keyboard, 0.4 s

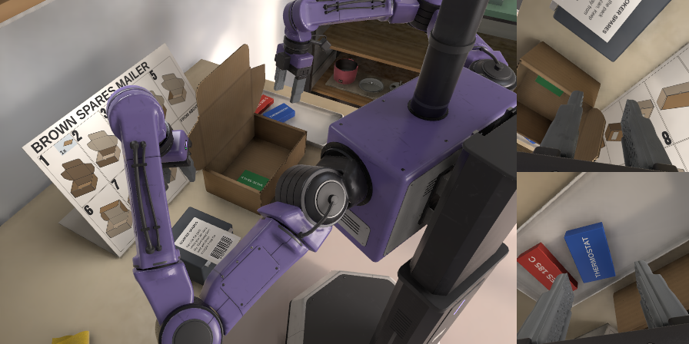R 65 697 950, -15 98 -13, 57 -2 -82, 63. L -168 600 558, 13 95 29, -99 12 4, 40. Base. Camera 794, -2 73 68, 100 2 0

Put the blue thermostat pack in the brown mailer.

R> a1 w2
